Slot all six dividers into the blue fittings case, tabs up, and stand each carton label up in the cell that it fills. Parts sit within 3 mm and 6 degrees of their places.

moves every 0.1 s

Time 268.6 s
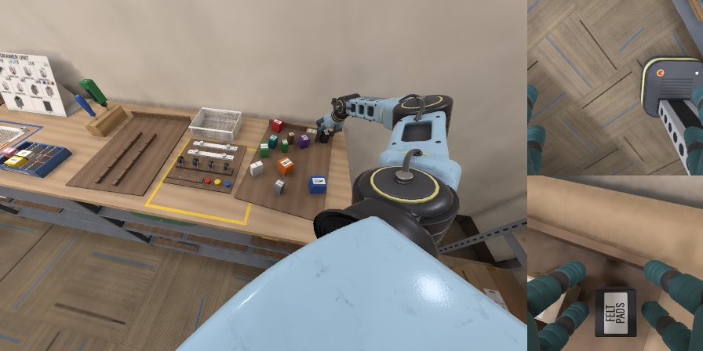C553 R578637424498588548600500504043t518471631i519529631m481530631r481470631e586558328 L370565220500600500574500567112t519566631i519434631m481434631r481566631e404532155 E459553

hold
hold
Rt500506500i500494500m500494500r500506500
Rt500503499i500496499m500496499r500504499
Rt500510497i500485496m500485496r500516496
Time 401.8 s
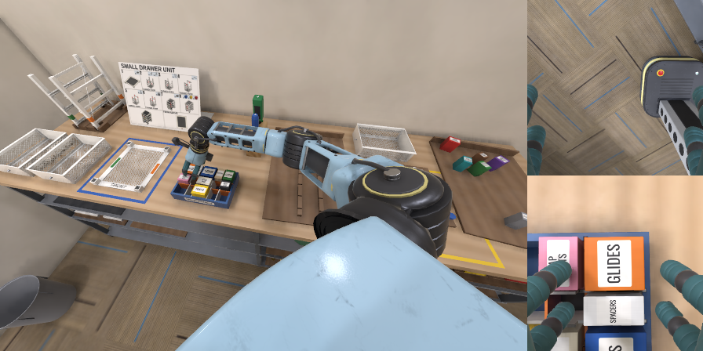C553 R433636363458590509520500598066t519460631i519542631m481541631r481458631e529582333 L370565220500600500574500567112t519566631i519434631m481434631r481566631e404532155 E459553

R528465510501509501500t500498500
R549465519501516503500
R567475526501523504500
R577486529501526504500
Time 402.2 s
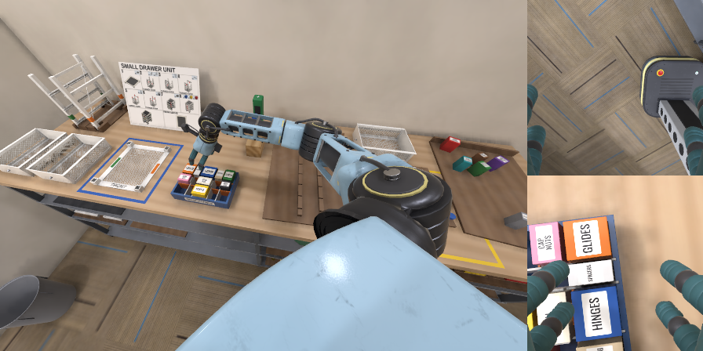C553 R446626368458589516534499594068t519458631i519542631m481542631r481458631e543578337 L371565220501600500574499567112t519566631i519434631m481434631r481566631e405532155 E459553

R581495531501527504500
R582498531502528504500
R582500531502528504500
R583500531503528503500
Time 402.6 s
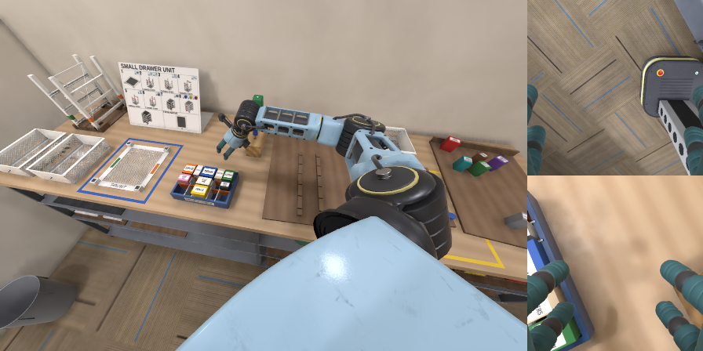C553 R473624379461586532563500578068t519458631i519542631m481542631r481458631e566574335 L370564220500600500574500567112t519566631i519434631m481434631r481566631e404532155 E459553

R583500531503528503500
R582500531504528502500
R581500531504528502500
R580499531504528502500
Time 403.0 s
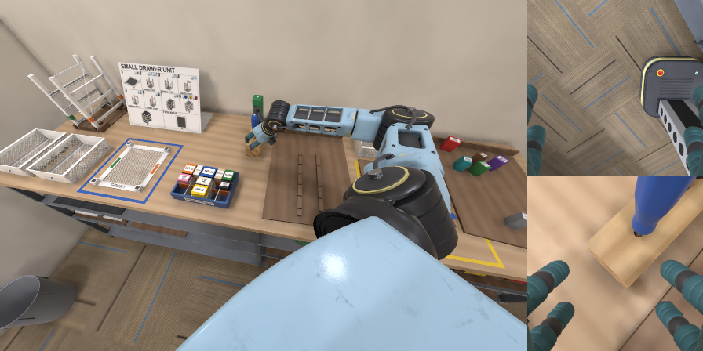C553 R500624390471583547584500553068t519458631i519542631m481542631r481458631e583564329 L370564220500600500574500567112t519566631i519434631m481434631r481566631e404532155 E459553

R581499531504528501500
R581499531504528501500
R581500531505528501500
R580500531505528500500
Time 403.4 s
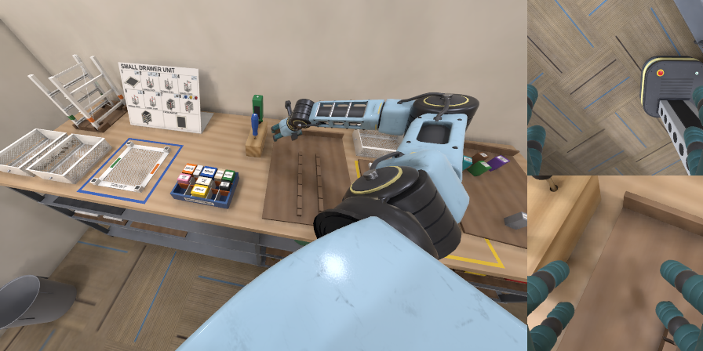C553 R525624400484581556596500527068t519458631i519542631m481542631r481458631e591554324 L370564220500600500574500567112t519566631i519434631m481434631r481566631e404532155 E459553

R580499532505528500500
R580499531505528499500
R580499532505528499500
R580500531505528499500
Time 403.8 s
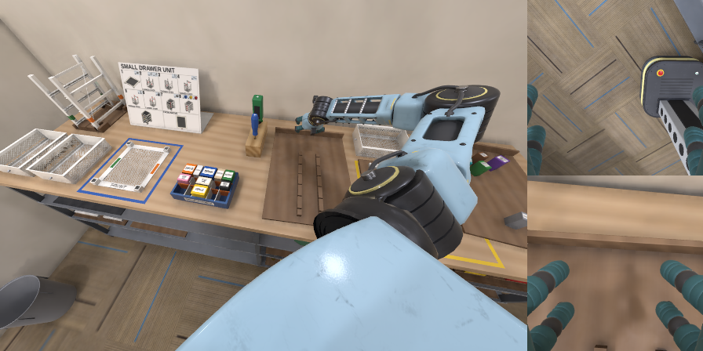C553 R555624413506577563600500491068t519458631i519542631m481542631r481458631e593550322 L370564220500600500574500567112t519566631i519434631m481434631r481566631e404532155 E459553

R580500531505528498500
R579500531505528498500
R577500531505528497500
R572500529505526497500
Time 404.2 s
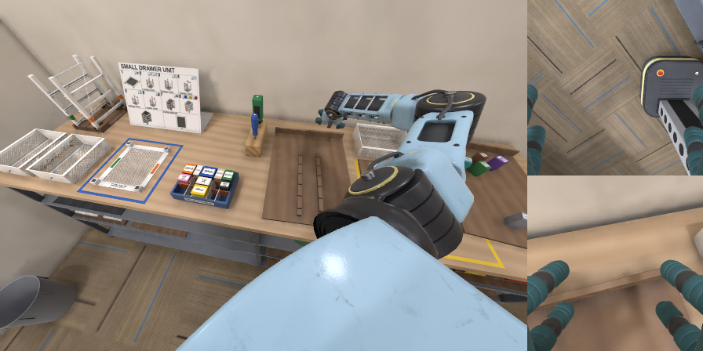C553 R583624425527574562591500459068t519458631i519542631m481542631r481458631e591554324 L370564220500600500574500567112t519566631i519434631m481434631r481566631e404532155 E459553

R558500523504521497500
R541501515502515498500
R522501507
R509500502501504499500
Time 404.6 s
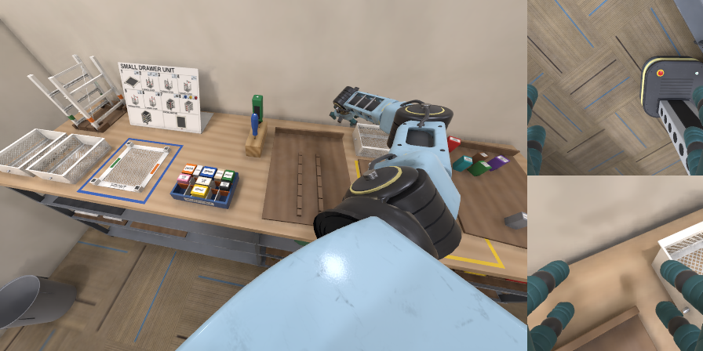C553 R599624431540571557582500443068t519458631i519542631m481542631r481458631e586562327 L370564220500600500574500567112t519566631i519434631m481434631r481566631e404532155 E459553

hold
hold
hold
hold
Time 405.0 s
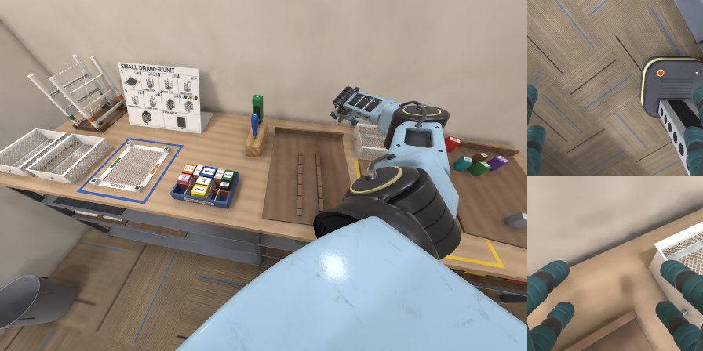C553 R600624432542571557581500441068t519458631i519542631m481542631r481458631e585562328 L370564220500600500574500567112t519566631i519434631m481434631r481566631e404532155 E459553

R500500499
B499499500
B496497500
B490492500
B483486500
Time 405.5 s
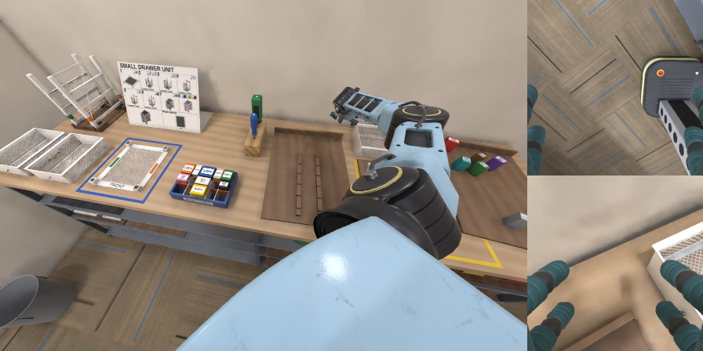C553 R601624431542570557581500441068t519458631i519542631m481542631r481458631e587562327 L371565220501600500574500567112t519566631i519434631m481434631r481566631e405532155 E459553

B477481500
B471476499
B465472499
B460468500
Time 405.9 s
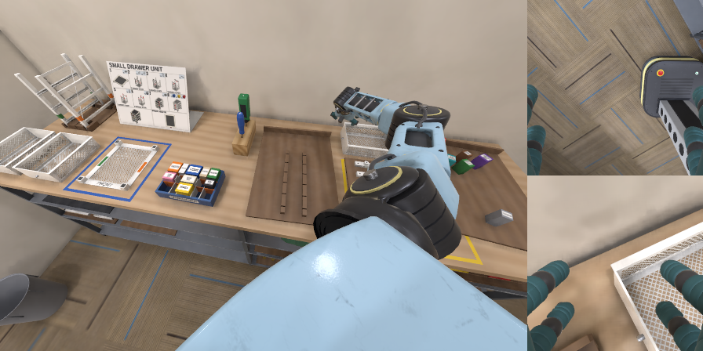C553 R600624431542571557581500441068t519458631i519542631m481542631r481458631e586562327 L371565220500600500574500567112t519566631i519434631m481434631r481566631e404532155 E459553

B456464500
B453461499
B450459499
B447457500
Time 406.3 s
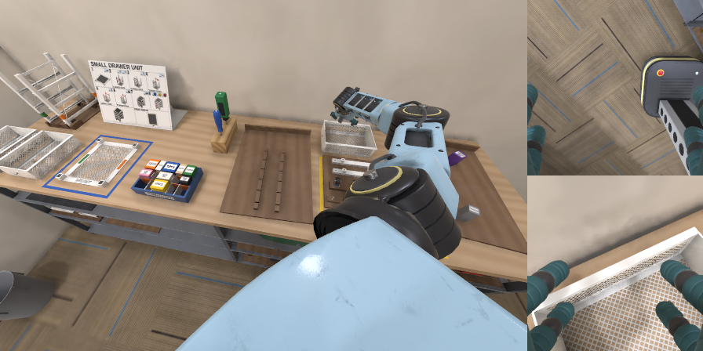C553 R600624431542571557581500441068t519458631i519542631m481542631r481458631e589562327 L370564220500600500574500567112t519566631i519434631m481434631r481566631e408532154 E459553

B445456500
B445455499
B445455499
B446455499
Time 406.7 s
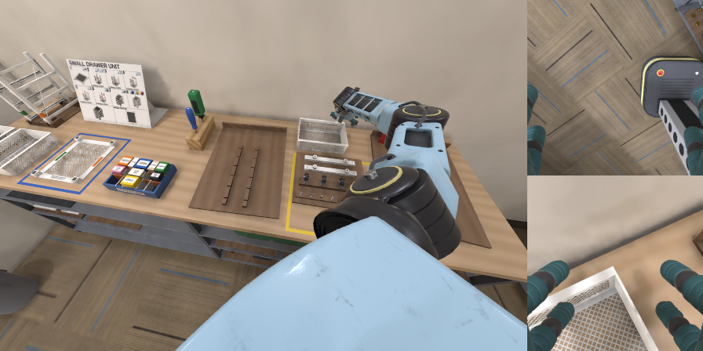C553 R600625432542571557581500441068t519458631i519542631m481542631r481458631e585562328 L370564220500600500574500567112t519566631i519434631m481434631r481566631e404532155 E459553

B447457499
B450459499
B453462500
B457465500
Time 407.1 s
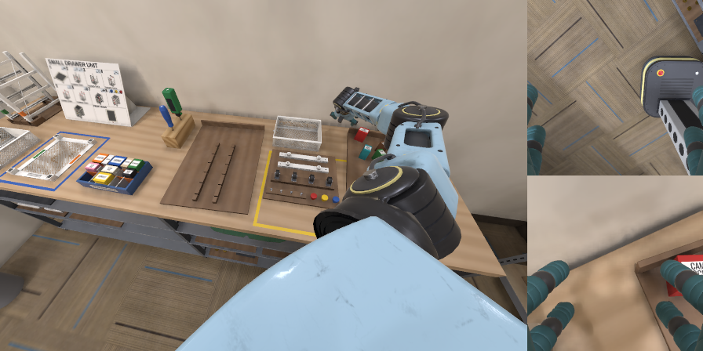C553 R600625432542571557581500441068t519458631i519542631m481542631r481458631e585563328 L370564220500600500574500567112t519566631i519434631m481434631r481566631e403532155 E458553

B461468500
B466472499
B471477499
B477481500
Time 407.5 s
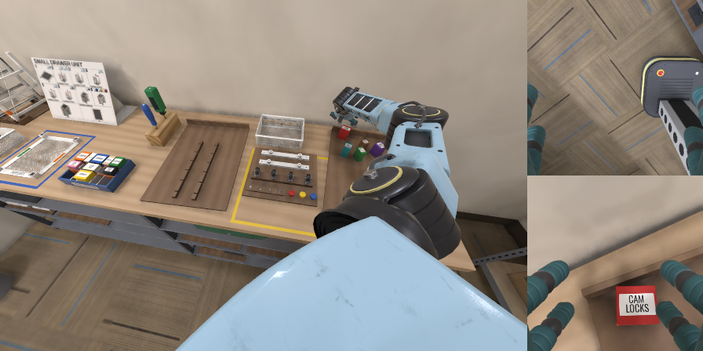C553 R599625432542571557581500441068t519458631i519542631m481542631r481458631e584563328 L370564220500600500574500567112t519566631i519434631m481434631r481566631e403532155 E458553

B484486500
B490492500
hold
hold
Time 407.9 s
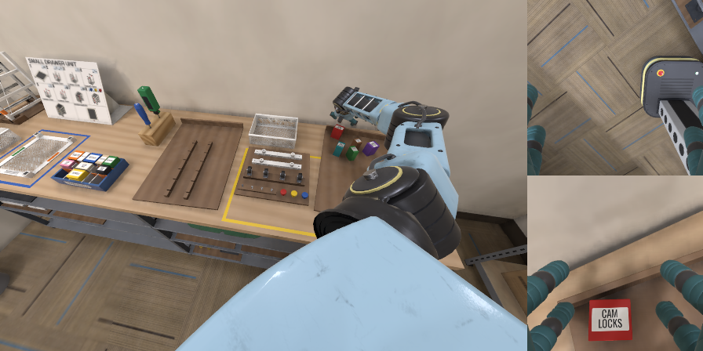C553 R599625432542571557581500441068t519458631i519542631m481542631r481458631e584562328 L370564220500600500574500567112t519566631i519434631m481434631r481566631e403532155 E458553

hold
hold
hold
hold
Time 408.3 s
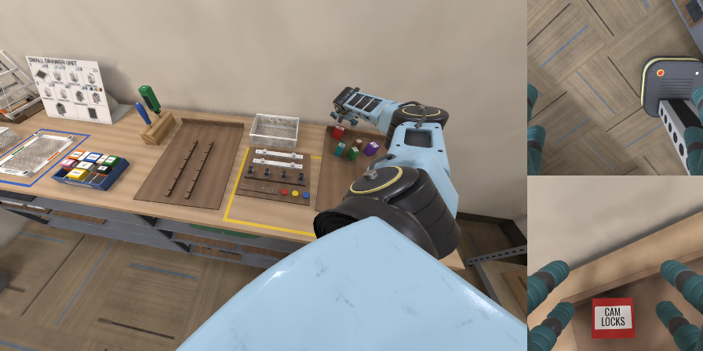C553 R600625432542571557581500441068t519458631i519542631m481542631r481458631e586562327 L370565220500600500574500567112t519566631i519434631m481434631r481566631e404532155 E459553

hold
hold
R499500499t500501500i500499500m500498500r500502500
R498505499500499500500t500504500i500495500m500495500r500506500
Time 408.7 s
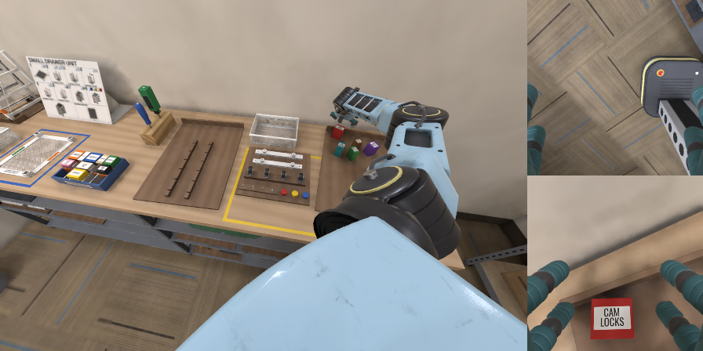C553 R600625432542571557581500441068t519458631i519542631m481542631r481458631e585562328 L370564220500600500574500567112t519566631i519434631m481434631r481566631e404532155 E459553

R496512499
R496520499500498500500t500504500i500495500m500495500r500505500
R496525499i500496500m500496500r500504500
R498524499t500510498i500485498m500485498r500515498
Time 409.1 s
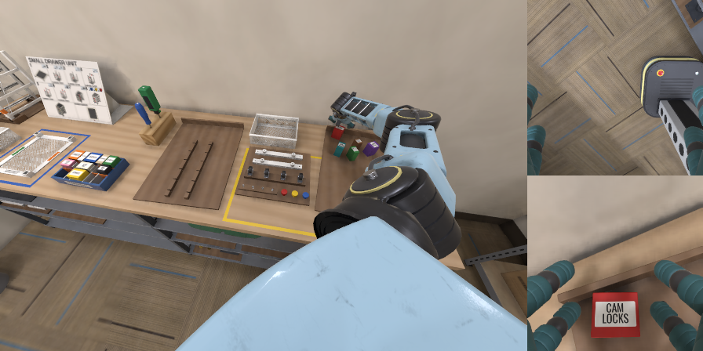C553 R599631432541571558582500442058t519462631i519537631m481536631r481464631e583566328 L370564220500600500574500567112t519566631i519434631m481434631r481566631e404532155 E459553

R499519499t500504500i500494500m500494500r500506500
R500511498t500501500i500501500m500502500r500498500
Rt500496501m500507501r500493501
R500501499
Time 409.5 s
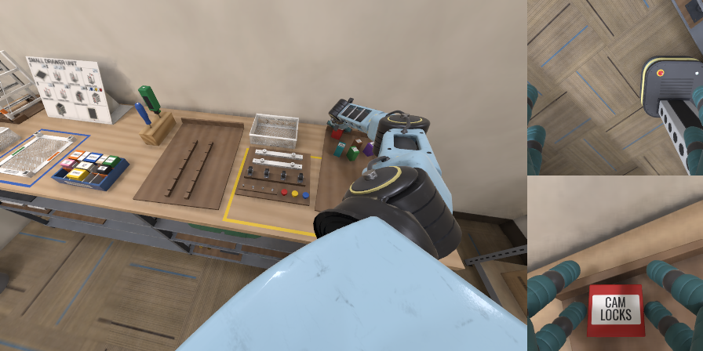C553 R598636432541571558582500443051t519466631i519533631m481533631r481467631e582568329 L370564220500600500574500567112t519566631i519434631m481434631r481566631e404532155 E459553

Rt500499500i500503500m500503500
Rm500501500r500499500
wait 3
R500499498
hold
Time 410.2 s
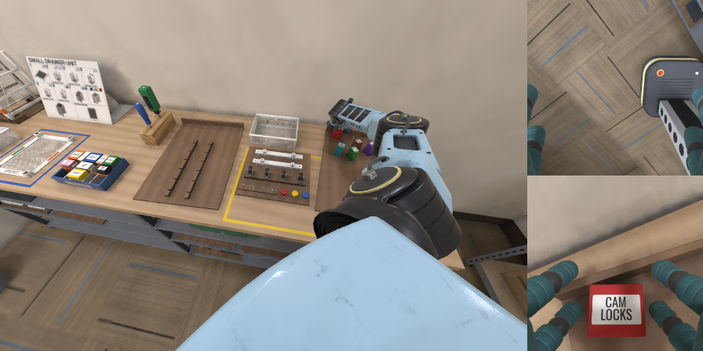C553 R598636432541571558582500442054t519465631i519535631m481536631r481464631e581569329 L370564220500600500574500567112t519566631i519434631m481434631r481566631e404532155 E459553

hold
hold
Rt500505500i500495500m500494500r500505500
Rm500490500
Rt500505500m500495500r500505500
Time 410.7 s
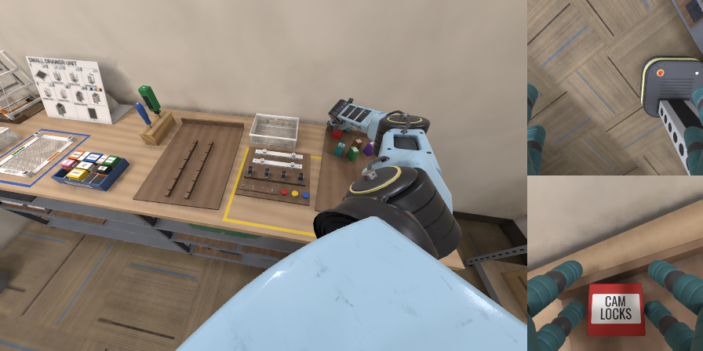C553 R598636431541571558582500442047t519469631i519532631m481530631r481468631e582568329 L370564220500600500574500567112t519566631i519434631m481434631r481566631e404532155 E459553

Rt500505500i500495500m500495500r500505500
Rt500505500i500495500m500501500r500505500
Rt500501500i500499500m500499500r500502500
Rt500505498i500492498m500490498r500509498
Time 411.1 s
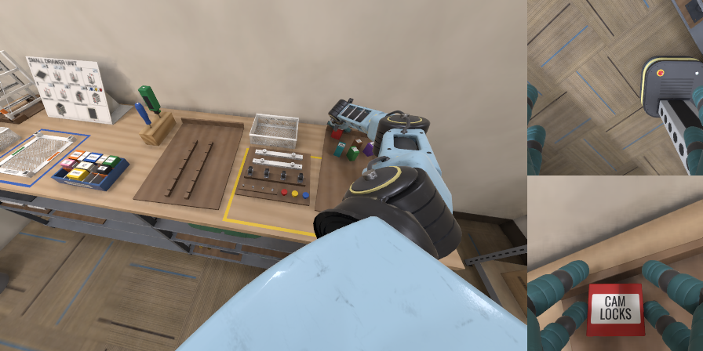C553 R598636431541571558582500443039t519473631i519528631m481530631r481471631e582568329 L370564220500600500574500567112t519566631i519434631m481434631r481566631e404532155 E459553

Rt500511496i500483495m500480494r500518495
Rt500516495i500476492m500473491r500526492
Rt500510497i500483494m500476492r500523493
R500498499t500492503i500511503m500498500r500503500
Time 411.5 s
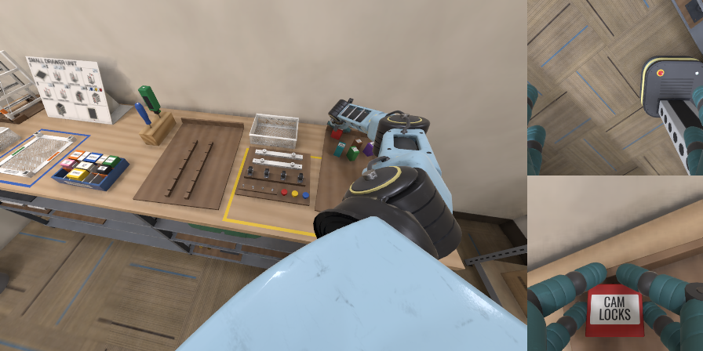C553 R598636431541571558582500443005t519487627i519508625m481527631r481472631e582568329 L370564220500600500574500567112t519566631i519434631m481434631r481566631e404532155 E459553

Ri500517506
R500496499m500497501r500504501
R500486498r500505500
R498473497m500495500r500506500
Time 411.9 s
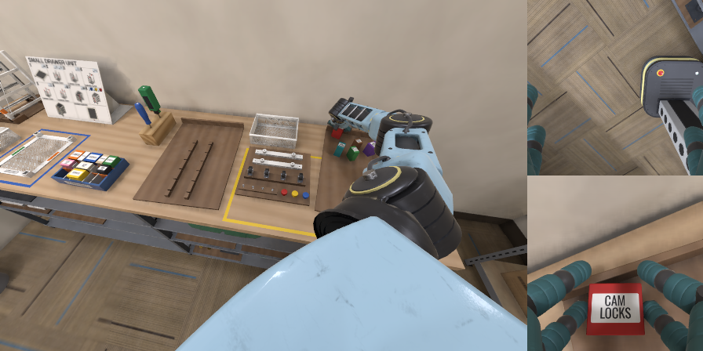C553 R598634431541571558582500442034t519475631i519525631m481529632r481471632e582568328 L370564220500600500574500567112t519566631i519434631m481434631r481566631e404532155 E459553

R490456493500499500500m500494499r500506499
R479445487500498500500m500493499r500507499
R461448477500496500500
R446461468500494500500m500492498r500508498
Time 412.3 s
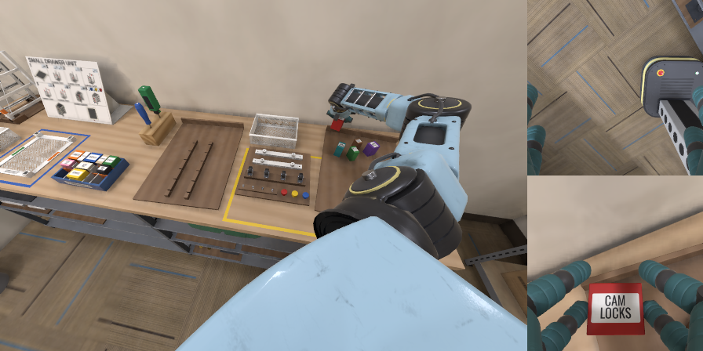C553 R589618427539570559583500445035t519474631i519525631m481529632r481472632e589557325 L370564220500600500574500567112t519566631i519434631m481434631r481566631e404532155 E459553

R435477462500493500500
R430489460500493501500m500491498
R429496459499493501500r500509498
R428499458499493501500m500490498
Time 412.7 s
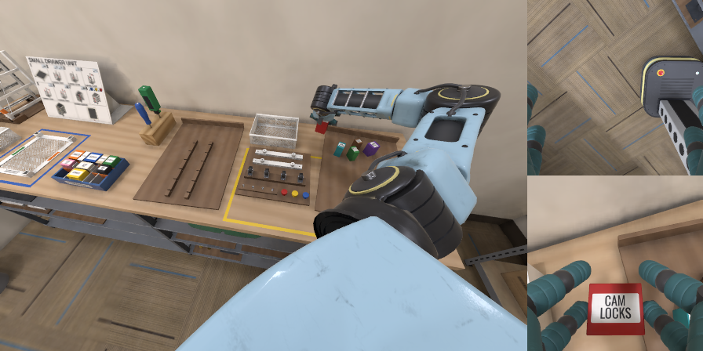C553 R566614414534570562588500452035t519474631i519525631m481529632r481472632e593550322 L370564220500600500574500567112t519566631i519434631m481434631r481566631e404532155 E459553

R428500458499493500500r500510497
R427500458500492500500m500489497
R427499459500492500500r500510497
R427499459500492501500m500488497r500511497
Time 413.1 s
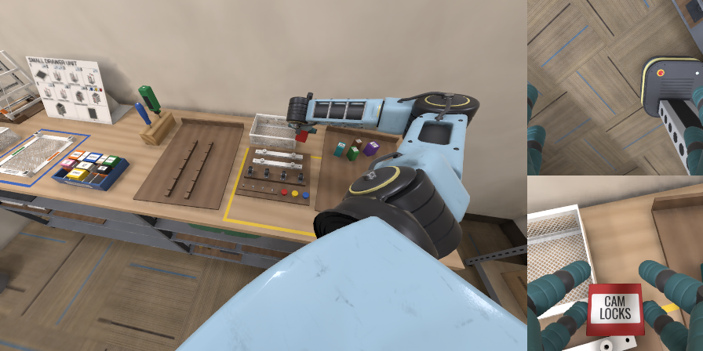C553 R542614400529570565592499460035t519474631i519525631m481528631r481472631e590555325 L370564220500600500574500567112t519566631i519434631m481434631r481566631e404532155 E459553

R427499459500493501500m500488497
R427499458500493501500m500487497r500512497
R428499458500493500500e461541516
R428499459500493500500r500513497e454538516
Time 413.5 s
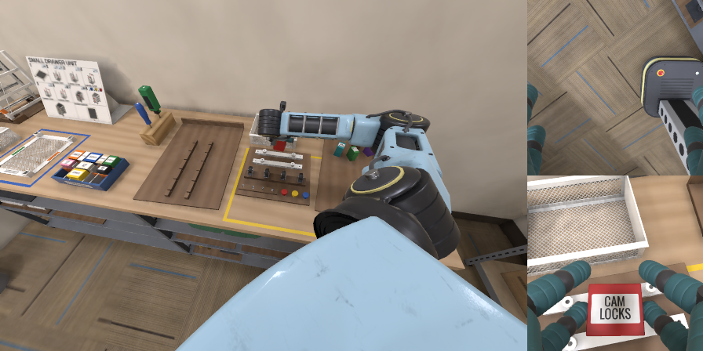C553 R517614386523570567595500468035t519474631i519525631m481528631r481472631e581568330 L370564220500600500574500567112t519566631i519434631m481434631r481566631e404532155 E459553

R428499459500492500500m500486497e448531516
R428499459500492500500r500514497e444519517
R430499459500492501500m500485497e441507517
R434499462500493501500r500515497e441495517
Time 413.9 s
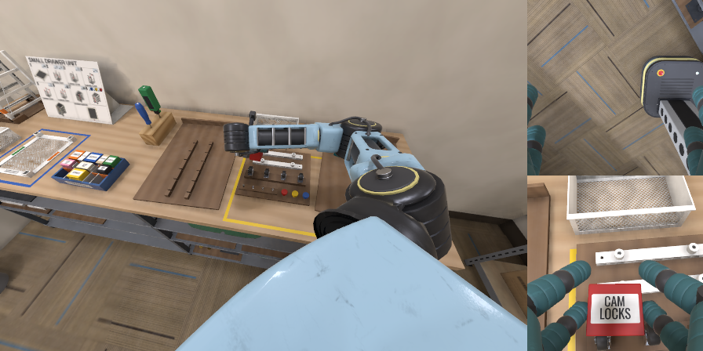C553 R493614372517570569597500476035t519474631i519525631m481528631r481472631e563576335 L370565220500600500574500567112t519566631i519434631m481434631r481566631e404532155 E459553

R447499469500494500500m500485496e450491513
R461499478500496500500m500484496r500516497e462490509
R479500487e478492505
Rr500517496e490496502
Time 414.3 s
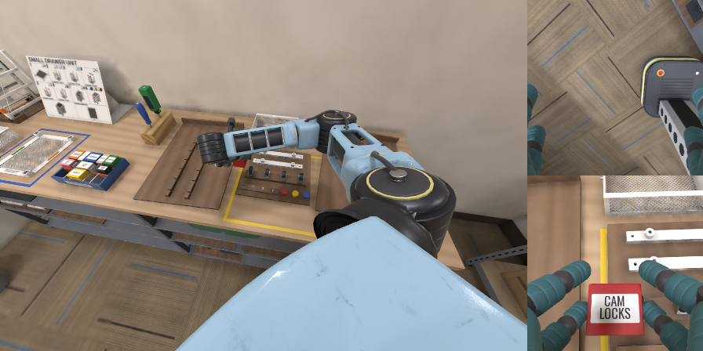C553 R480614365514570570598499480035t519474631i519525631m481528631r481472632e549573339 L370565220500600500574500567112t519566631i519434631m481434631r481566631e405532155 E459553

Rm500483496
hold
Rm500483495r500518495
Rm500482495
Rr500519495
hold
Rm500481495
R502500500r500520494
Rm500481494
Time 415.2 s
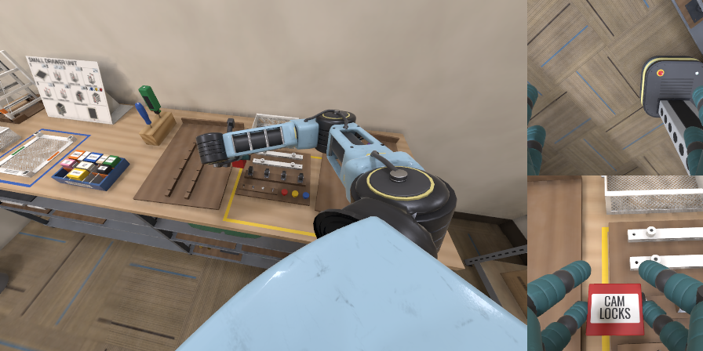C553 R480614365514570570598500481035t519474631i519525631m481528631r481472631e548572339 L370565220500600500574500567112t519566631i519434631m481434631r481566631e404532155 E459553

Rm500480494r500521494
R501499500
Rr500521494
Rm500479494
Rr500522493
Rm500479493 B501501500
Rr500523493 B502502500
Rm500478493 B504503500
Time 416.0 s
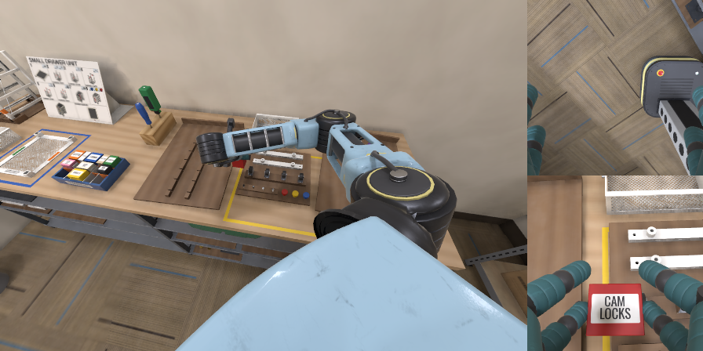C553 R480614365514570570598500481035t519474631i519525631m481528631r481472631e548572339 L370564220500600500574500567112t519566631i519434631m481434631r481566631e404532155 E459553

B505504500
B506505500
Rm500477492r500524492 B507505500
B507506500
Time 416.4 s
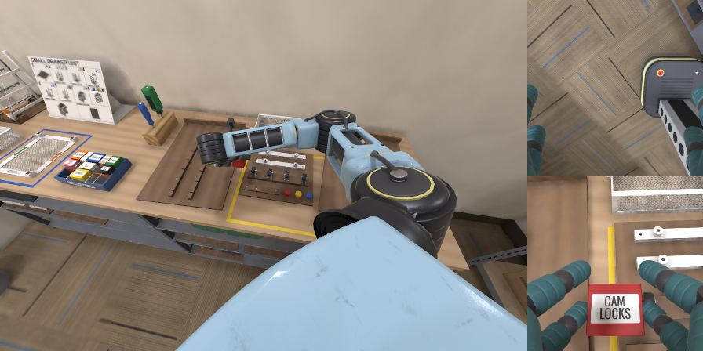C553 R480614365514570570598500481035t519474631i519525631m481528631r481472631e548572339 L370565220500600500574500567112t519566631i519434631m481434631r481566631e404532155 E459553

B507506500
Rm500476492r500525492 B508506500
B508506500
B508507500
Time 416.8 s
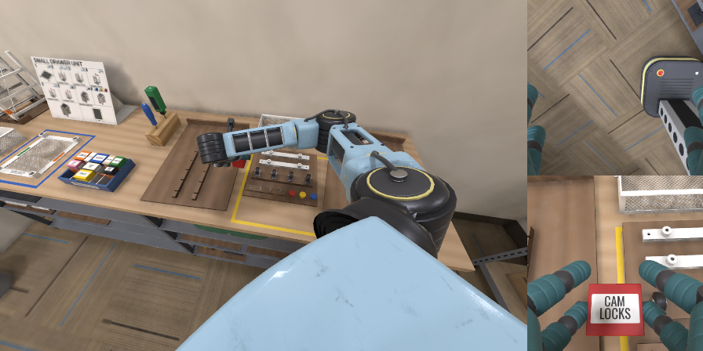C553 R480614365514570570598500481035t519474631i519525631m481527631r481472631e548572339 L370565220500600500574500567112t519566631i519434631m481434631r481566631e404532155 E459553

Rr500526491 B508507500
Rm500475492 B507506500
B506505499
Rr500527491 B505504499
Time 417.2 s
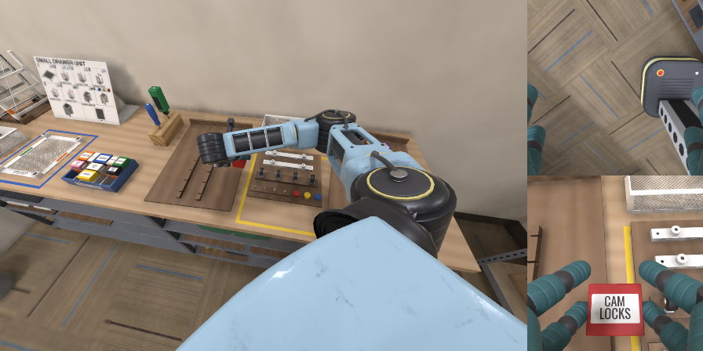C553 R480614365514570570598500481035t519474631i519525631m481527631r481472631e548572339 L370565220500600500574500567112t519566631i519434631m481434631r481566631e405532155 E459553

Rm500474491 B504503500
B503502500
Rr500528490 B503502500
hold
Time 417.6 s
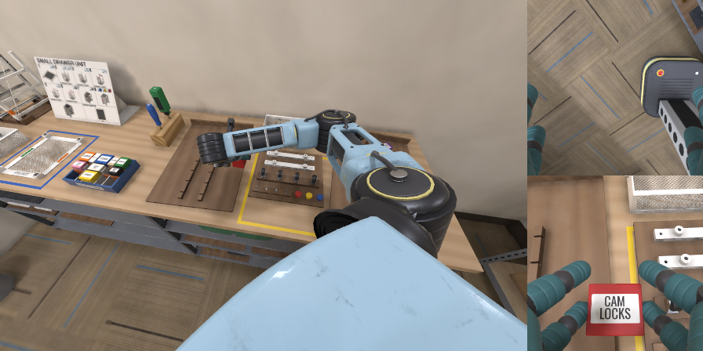C553 R480614365514570570598500481035t519474631i519525631m481527631r481472631e548572339 L370565220500600500574500567112t519566631i519434631m481434631r481566631e404532155 E459553

Rm500473491
B501501500
Rr500529489 B503503500
B504504500
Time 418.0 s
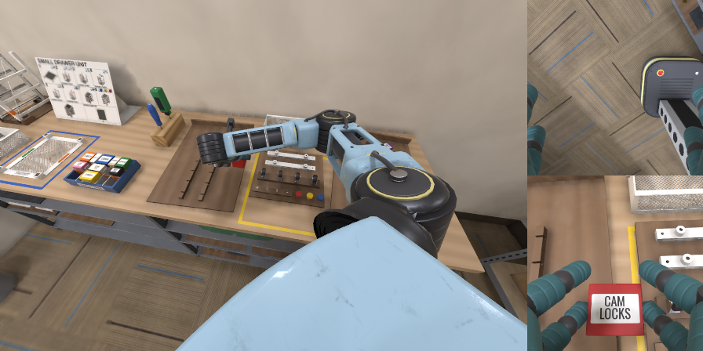C553 R480614365514570570598500481035t519474631i519525631m481527631r481472631e547572339 L370564220500600500574500567112t519566631i519434631m481434631r481566631e404532155 E459553

Rm500472490 B505504500
Rr500530489 B506505500
B507506500
Rm500471490 B508506500
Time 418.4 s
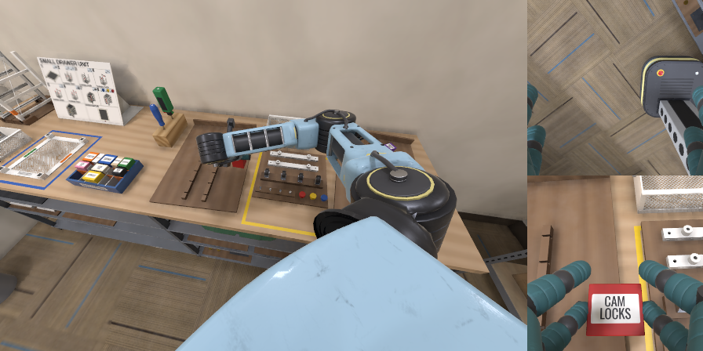C553 R480614365514570570598500481035t519474631i519525631m481528631r481473631e548572339 L370565220500600500574500567112t519566631i519434631m481434631r481566631e404532155 E459553

B508506500
B508506500
Rm500470489r500531488 B508506500
B508506500
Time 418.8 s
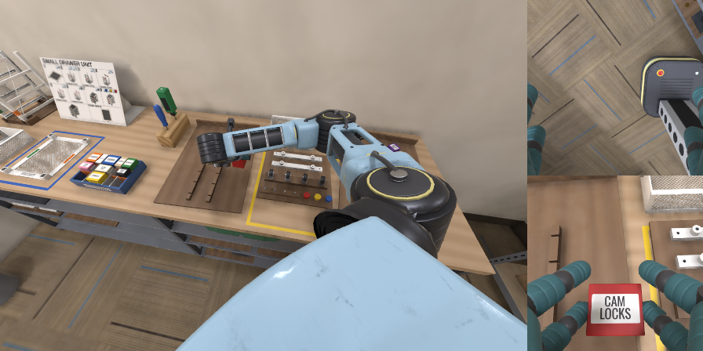C553 R480614365514570570598500481035t519474631i519525631m481527631r481473631e548572339 L370565220500600500574500567112t519566631i519434631m481434631r481566631e404532155 E459553

B507506500
Rr500532488 B506506500
Rm500469489 B505505500
B505503500
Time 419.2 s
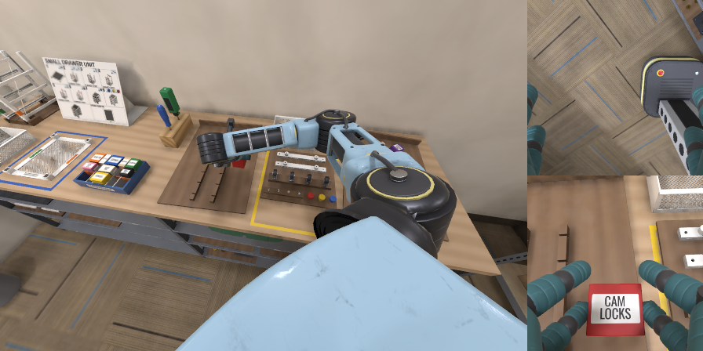C553 R480614365514570570598500481035t519474631i519525631m481527631r481473631e548572339 L370565220500600500574500567112t519566631i519434631m481434631r481566631e404532155 E459553

Rm500469488r500532487 B504502500
hold
Rm500468488r500533487
B501501500
